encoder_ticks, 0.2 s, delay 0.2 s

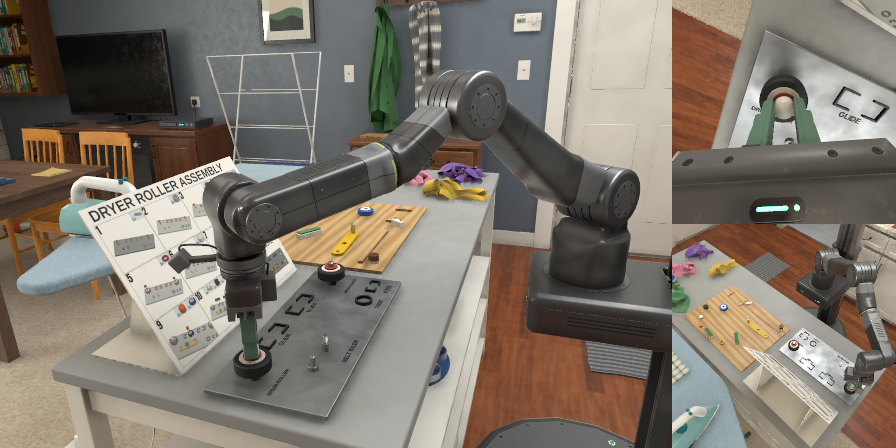R joints -53 68 31 0 81 23, 555 539 68, 0 0 -100, 49 -87 0, 21. Torso joints 430. Base. Camera 181 1100 484, 36 -88 -33, -93 -36 -4
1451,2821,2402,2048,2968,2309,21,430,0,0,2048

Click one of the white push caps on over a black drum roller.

1450,2822,2399,2048,2972,2309,35,430,0,0,2048
